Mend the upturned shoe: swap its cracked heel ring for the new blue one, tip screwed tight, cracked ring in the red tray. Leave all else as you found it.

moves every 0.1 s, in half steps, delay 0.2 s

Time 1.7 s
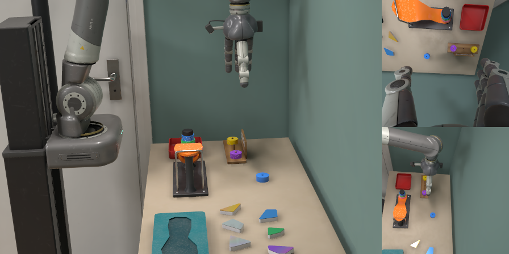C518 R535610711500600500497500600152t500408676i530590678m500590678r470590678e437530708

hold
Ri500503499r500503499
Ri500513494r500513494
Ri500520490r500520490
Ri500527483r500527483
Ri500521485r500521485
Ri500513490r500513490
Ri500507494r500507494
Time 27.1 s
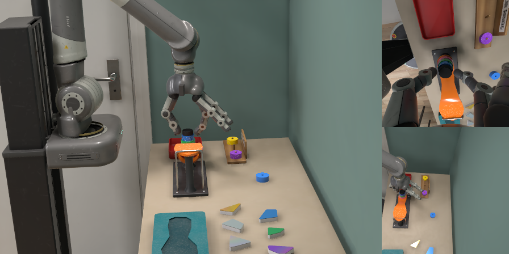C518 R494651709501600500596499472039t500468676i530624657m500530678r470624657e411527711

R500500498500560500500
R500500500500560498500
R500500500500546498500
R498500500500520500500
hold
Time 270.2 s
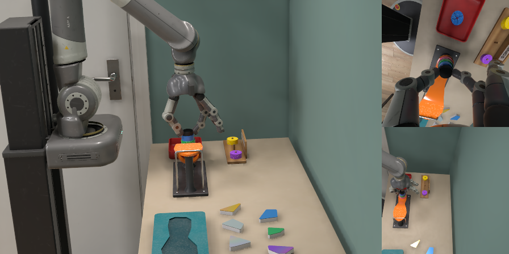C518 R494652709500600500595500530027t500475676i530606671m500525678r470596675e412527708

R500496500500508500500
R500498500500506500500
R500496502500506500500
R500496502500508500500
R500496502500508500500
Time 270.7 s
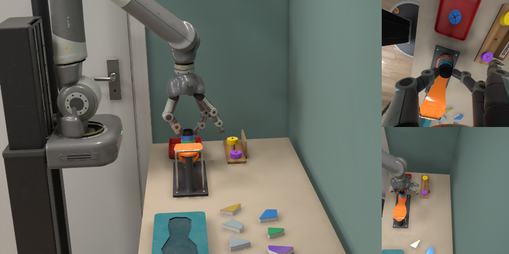C518 R494651709500600500597500525027t500474676i530606671m500525678r470596675e412527708

R500496502500506500500
R500496502500508500500
R500496502500512500500
R500496500500516500500
R498496500500514500500
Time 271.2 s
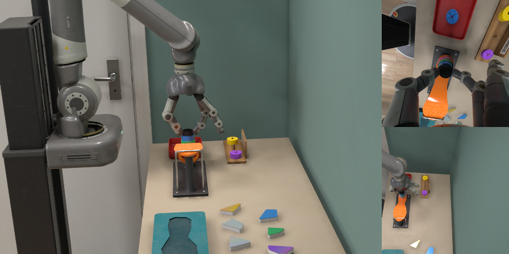C518 R494651709500600500598500518027t500474676i530606671m500524678r470596675e412527709

R500496502500510500500
R500496502500506500500
R500496500500506500500
R500498500500508500500
R500498500500508500500
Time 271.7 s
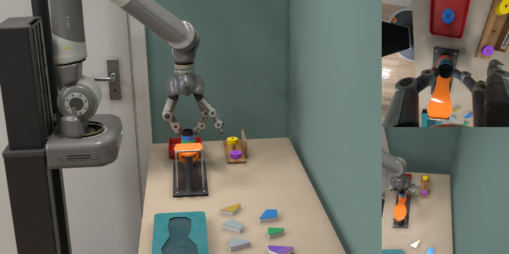C518 R494651709501600500599499510027t500474676i530606671m500525678r470596675e411527709

R500498500500512500500
R500498500500516500500
R500498498500518500500
R502496500500520500500
R502496500500520500500
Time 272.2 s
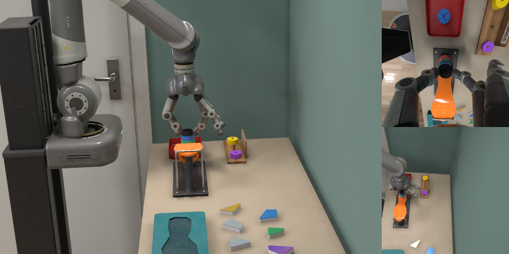C518 R494651709500600500600500499027t500474676i530606671m500525678r470596675e411527709

R502498500500520500500
R502498502500518500500
R502498502500518500500
R502498502500518500500
R500500502500518500500
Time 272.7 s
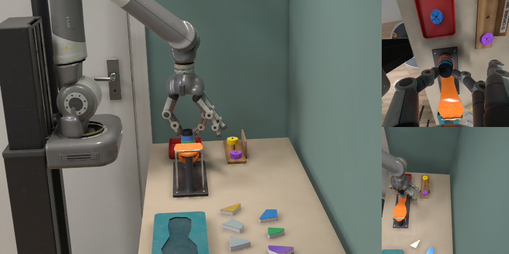C518 R494651708500600500598500482026t500474676i530606671m500524677r470596675e412527709

R500500504500514500500
R502498504500510500500
R502498504500508500500
R503500506500506500500
R503500506500506500500
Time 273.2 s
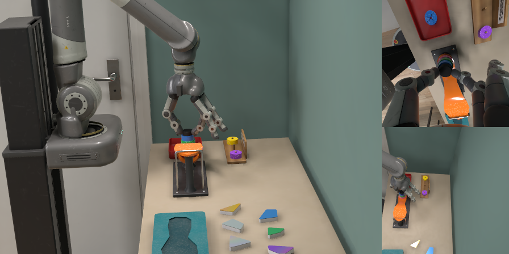C518 R494651708500600500596500471026t500474676i530606671m500524677r470596675e412527709

R502498504500508500500
R502500504502512500500
R503500506502516500500
R503500506500514500500
R502500504500510500500
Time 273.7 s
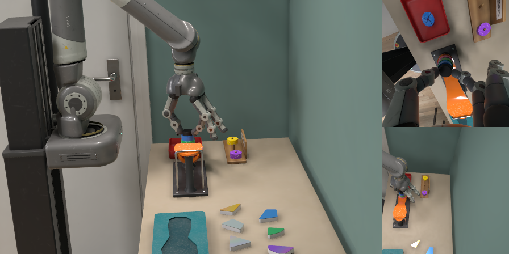C518 R494651708500600500593500463026t500474676i530606671m500524677r470596675e412527709

R502500504500508500500t500516494m500479493r500499501
R502500504500506500500
R502500504500506500500
R502500502500508500500
R502500502500512500500
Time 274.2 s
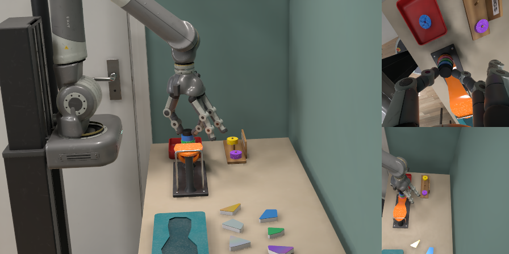C518 R494651708500600500590500457027t500474676i530606671m500524677r470595676e412527709

R502500502500516500500
R502500500500518500500
R502500500500516500500
R502500500500510500500
hold
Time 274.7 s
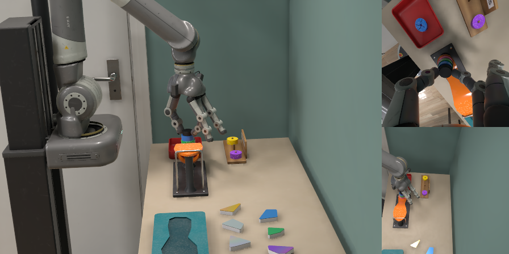C518 R494651708500600499584500445027t500474676i530606671m500524677r470595676e412527709

hold
R500500500500500500500
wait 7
Rm500479493
Rt500507498i500501499m500490497
Rt500499500i500501500m500500501
Rt500498500i500501500m500501500
Rt500498500m500503500
Rt500497499m500504499
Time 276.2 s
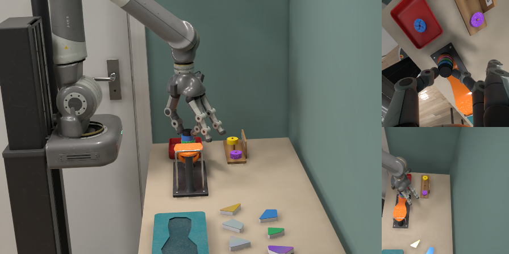C518 R494651708500600499583500444029t500473676i530605672m500525678r470595676e411527709

Rt500491500i500506496m500509500r500510495
Rt500488500i500507495m500510500r500517491
Ri500513490m500508500r500517490
Rt500495500i500509493r500515490
Rt500498500i500508494m500502500r500512491
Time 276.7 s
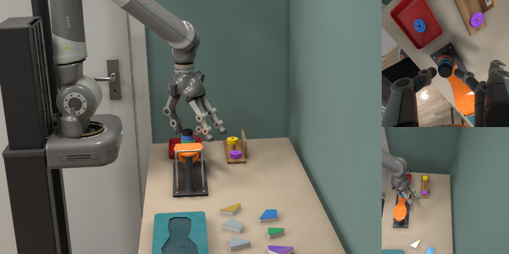C518 R494651708500600499583500444048t500463676i530610669m500535678r470608670e411527709

Rr500510492
Ri500505496
Ri500505495r500503497
Ri500505495r500502498
Rt500499500i500505496m500501500
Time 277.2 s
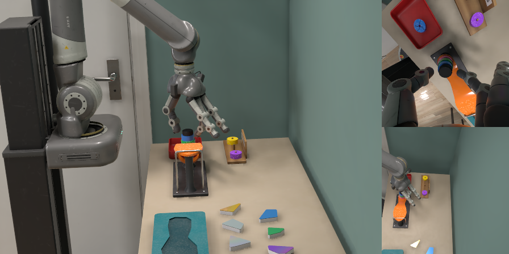C518 R494651708500600499583500444054t500460676i530619662m500538678r470623659e411527709

R500488500t500491500i500505496m500509500r500504497
R500470502500502500500t500482500m500518500
R502452504t500476500i500504496m500524500r500502498
R502444502t500479500i500502498m500520500
R504438500
R508432501
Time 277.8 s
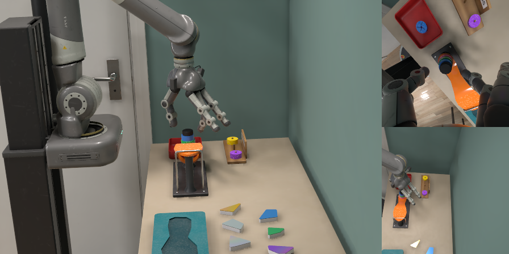C518 R494644709500600499582499443093t500442676i530624658m500558678r470625657e406527710

R520432502m500501500
R536436502
R547444503
R551454505
R553464507
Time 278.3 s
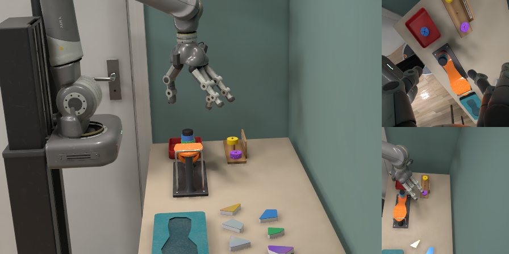C518 R500626709500600499582499443109t500433676i530624657m500565678r470625657e406527710

R555474507
R555480505
R550484501
R534490501
hold
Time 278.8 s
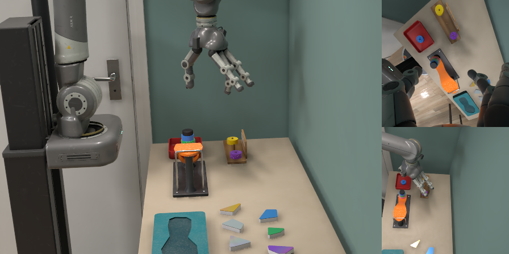C518 R514617710499600499582500443110t500432676i530624657m500565678r470625657e419527709

hold
hold
hold
hold
hold
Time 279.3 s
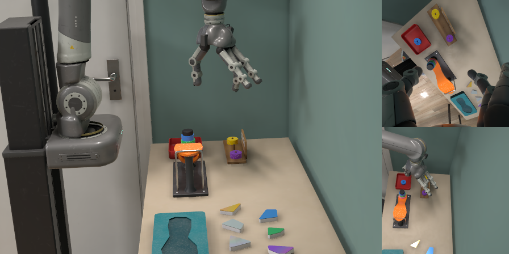C518 R517616710500600499582500443110t500432676i530624657m500565678r470625657e420527709

hold
hold
hold
hold
hold
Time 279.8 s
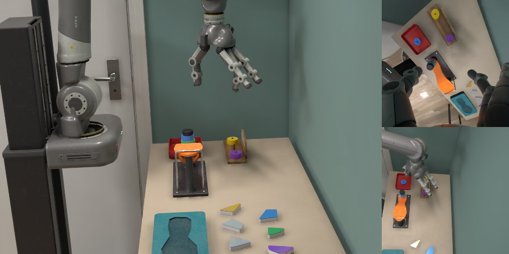C518 R517616710500600499582500443110t500432676i530624657m500565678r470625657e420527709

hold
hold
hold
hold
hold
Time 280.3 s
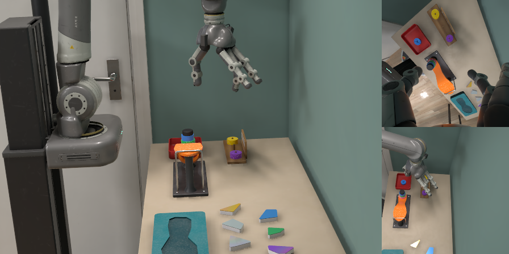C518 R517616710500600499582500443110t500432676i530624657m500565678r470625657e420527709

done
